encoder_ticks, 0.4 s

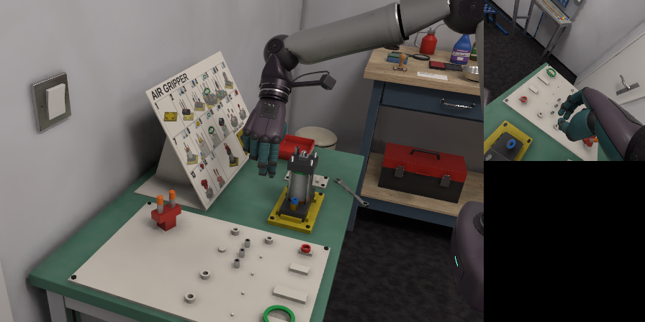R joints 6 31 2 81 36 77 -110, 540 78 152, 0 0 -100, -8 100 0, 3, tips 16 41 122, 23 59 124, 6 58 124, -10 40 63, -21 40 57. Torso joints 635. Base. Camera 344 881 588, 27 -85 -46, -94 -33 6
2111,2400,2076,2975,2462,2920,800,3,16,41,122,23,59,124,6,58,124,-10,40,63,-21,40,57,635,0,0,2048

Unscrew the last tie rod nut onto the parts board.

2099,2188,1977,3212,2515,2592,1202,14,15,32,124,24,62,125,6,61,125,-10,40,65,-21,40,59,635,0,0,2048
